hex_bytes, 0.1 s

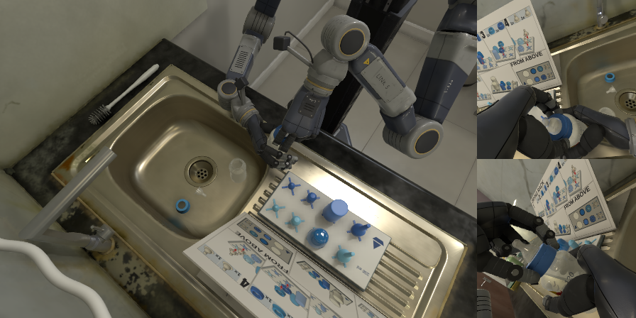R 121 603 304, 96 9 -27, -27 0 -96, 44, tips 15 24 126, 21 83 128, 4 85 125, -12 93 122, -28 95 107. L 87 546 312, -17 98 12, 35 -5 93, 35, tips 15 -22 124, 23 -71 125, 6 -72 125, -10 -43 56, -22 -41 51. Base. Camera 835, -3 91 41, 100 4 0

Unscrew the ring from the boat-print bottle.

8008008008008008005227FB79E7FF7FF8377FB800819800800800800800800800800800800800800800CAB800800800800800800800800800800800800800800800800800800
